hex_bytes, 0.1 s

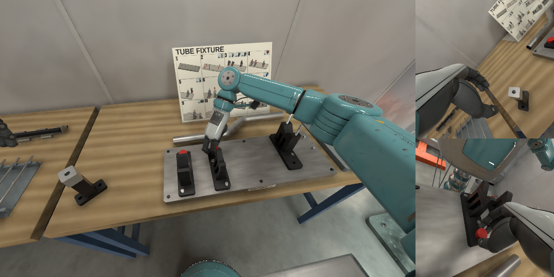R 27 427 340, 2 100 0, -57 1 -82, 18, tips 8 33 123, 23 65 125, 4 66 126. L -409 240 176, 0 100 0, 0 0 -100, 47, tips 15 -16 125, 24 -77 126, 6 -78 125. Base. Camera 1338, 0 74 67, 100 0 0

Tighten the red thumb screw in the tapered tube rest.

8067FD8008027FC887F908158007FE80080080080080080080080080080080080081F800800800800800800800800800800800800
